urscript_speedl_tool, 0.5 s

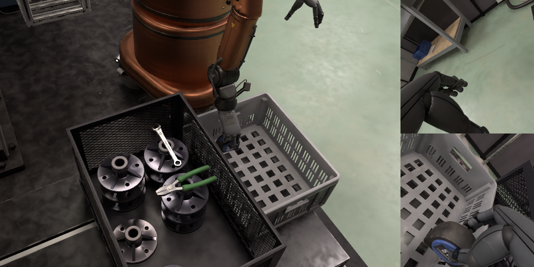R 154 950 768, -4 99 10, 32 11 -94, 26, tips 13 17 105, 18 55 105, 7 56 105, -9 36 47. L 384 749 1115, 0 100 0, -96 0 29, 81, tips 13 10 103, 18 -89 104, 3 -89 105, -11 -90 102. Camera 1311, 5 77 64, 100 -7 0

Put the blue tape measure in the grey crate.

speedl(in_tool([0.000, 0.018, 0.156, 0.02, 0.00, -0.13]), a=5) # right
rq_move(222) # right
set_thumb([0.002, -0.001, -0.001]) # right
set_index([0.001, 0.003, 0.003]) # right
set_middle([-0.001, 0.003, 0.002]) # right
set_ring([0.000, 0.002, 0.000]) # right
speedl(in_tool([0.000, 0.000, 0.000, 0.00, 0.00, 0.00]), a=5) # left
rq_move(0) # left
set_thumb([0.000, 0.000, 0.000]) # left
set_index([0.000, 0.000, 0.000]) # left
set_middle([0.000, 0.000, 0.000]) # left
set_ring([0.000, 0.000, 0.000]) # left
